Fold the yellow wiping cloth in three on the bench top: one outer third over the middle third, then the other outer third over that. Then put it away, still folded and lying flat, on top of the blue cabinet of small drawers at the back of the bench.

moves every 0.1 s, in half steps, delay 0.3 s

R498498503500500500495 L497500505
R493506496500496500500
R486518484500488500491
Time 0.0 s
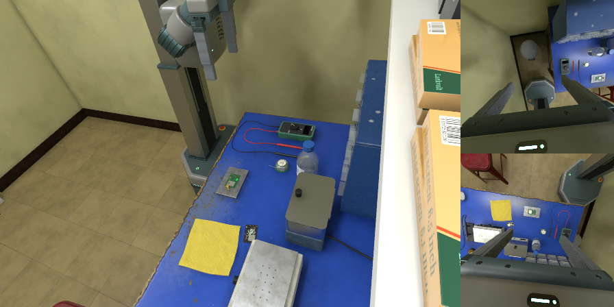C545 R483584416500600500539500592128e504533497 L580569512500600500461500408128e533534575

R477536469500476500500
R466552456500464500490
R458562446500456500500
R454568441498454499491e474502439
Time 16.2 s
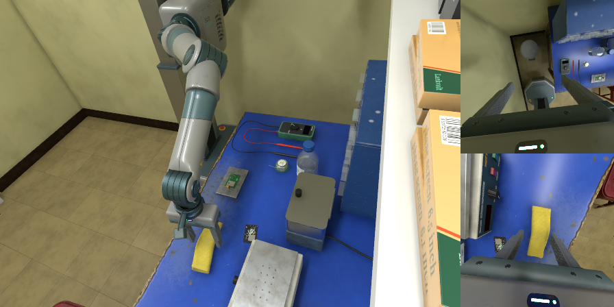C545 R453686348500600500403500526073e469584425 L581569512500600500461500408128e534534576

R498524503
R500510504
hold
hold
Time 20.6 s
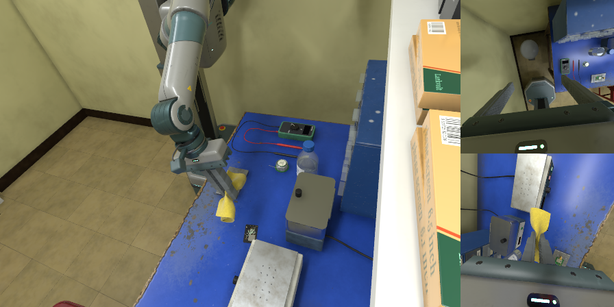C545 R481644358534593488411536527009e469546442 L580569512500600500461500408128e534534576

R616418545491504469500
R614418544491504469500
R614418544491504469500
R613418545491502469500
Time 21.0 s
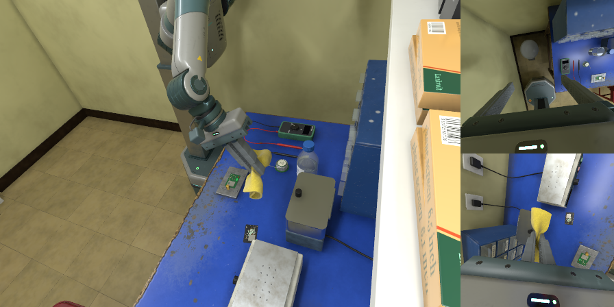C545 R503630366551584481420554526009e471532454 L580569512500600500461500408128e533534576

R613420545490502470500e523472551
R615424546491502469500e546486556
R619434547492502471500e566500557
R615450546493502477500e586516559
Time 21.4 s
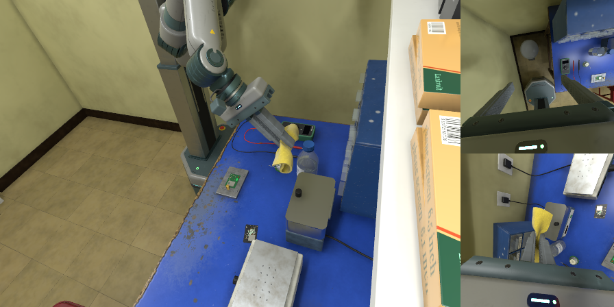C545 R521618372563574477430567525009e471526461 L580569512500600500461500408128e533534576

R611466544495502485500e587524557
R604482545e597538559
R604494545499500495500e587540553
R602502543e588550551
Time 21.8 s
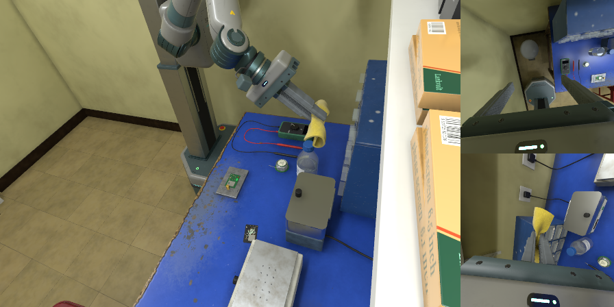C545 R541608380572564473440577522009e481524472 L581569512500600500461500408128e533534576

R602506543e582554550
R601510545
R603510546e571556548
R601510545e570560547
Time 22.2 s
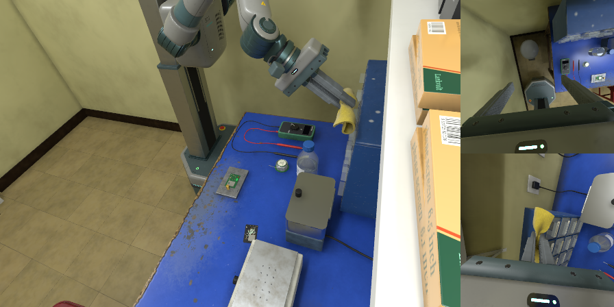C545 R558607387573562472442578522009e496530482 L581569512500600500461500408128e533534576

R598510543
R583514537
R564518530
R538524518
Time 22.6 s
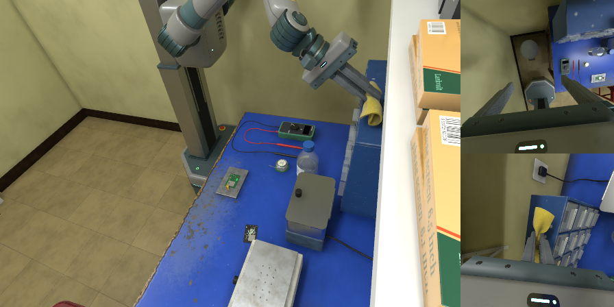C545 R576609394573562472442578522009e508539491 L580569512500600500461500408128e533534576

R517530510
R504522505
R500512504498500499514
R498496503
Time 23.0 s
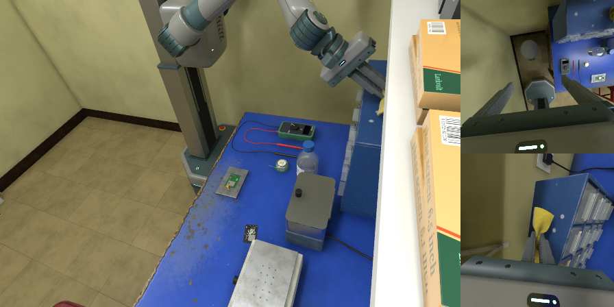C545 R587613398573562472442578522009e514545495 L581569512500600500461500408128e533534576

R497486505498500499515
R492480505
R490482505
hold
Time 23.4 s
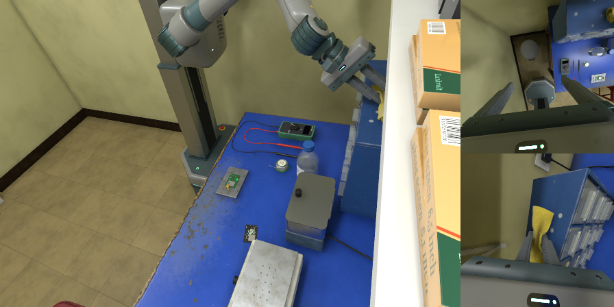C545 R587615398574561472443579522035e515547496 L580569512500600500461500408128e533534576

R495490504
hold
hold
hold
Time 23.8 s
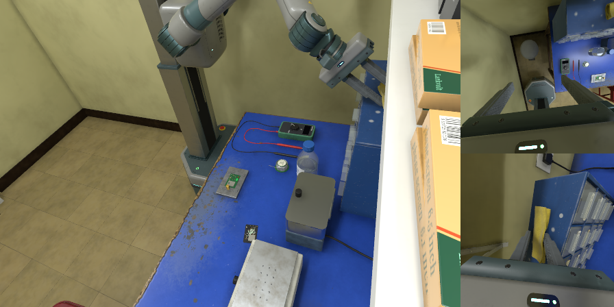C545 R586613399574561472443579522036e515545496 L580569512500600500461500408128e533534576

R482494510
R465490516
R446484523
R437480527500500500509e481468519
R427474531e476460520
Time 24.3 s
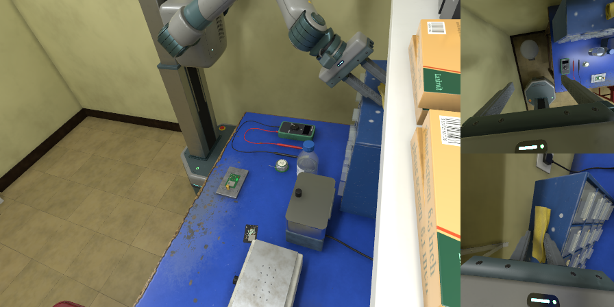C545 R585613399574561472443579522036e514545497 L581569512500600500461500408128e533534576

R419468533502500501510
R413460536
R410456537502500501505
R422460532
